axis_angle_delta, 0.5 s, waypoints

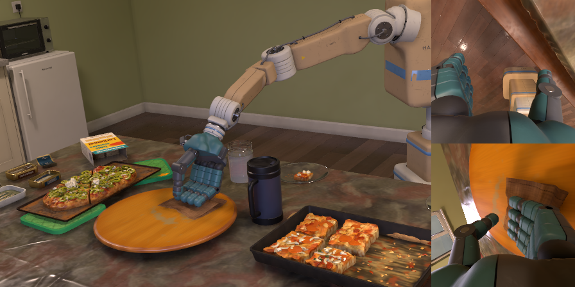R 395 -962 86, 43 -56 -71, -43 57 -70, 22, tips 0 -24 180, 43 23 184, 14 23 184, -14 23 184, -43 23 184. L 653 240 94, -2 0 -100, 0 -100 0, 156, tips 0 97 180, 43 -93 183, 14 -93 183, -14 -93 183, -43 -93 183. Camera 1952 -1021 728, -95 10 -31, 13 99 -9

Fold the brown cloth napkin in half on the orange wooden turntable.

right position: -3.9 2.1 1.1; rotation: 0.01 -0.88 0.47 0.2; gripper: 2.1; thumb: 0.0 -0.1 0.0; index: 0.0 -0.1 -0.1; middle: 0.0 -0.1 -0.1; ring: 0.0 -0.1 -0.1; little: 0.0 -0.1 -0.1
left position: -0.1 0.1 0.0
